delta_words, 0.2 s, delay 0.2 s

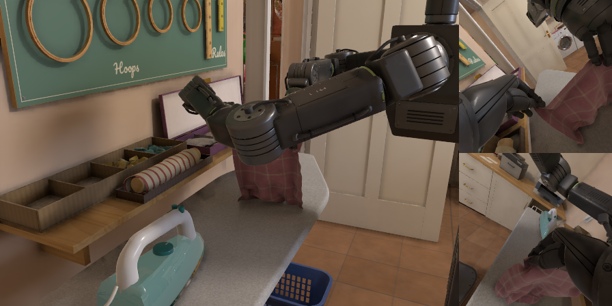R 168 294 995, 8 99 -12, -59 -5 -80, 0, tips 12 38 104, 17 45 106, 2 39 106, -11 38 103, -23 39 92. L 16 295 1068, 26 95 16, -38 26 -89, 0, tips 11 -46 102, 21 -38 104, 4 -47 109, -11 -38 102, -23 -40 92. Base. Camera 1366, 0 30 95, 100 0 0

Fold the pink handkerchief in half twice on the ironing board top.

R left 18 down 24 near 36 tipaway 1 tipright 1t503521490i499483493m502493496r500500500l501499500 L left 17 down 25 near 36 tipaway 1 tipright 1t504486494i495508496m500515493 B500500500
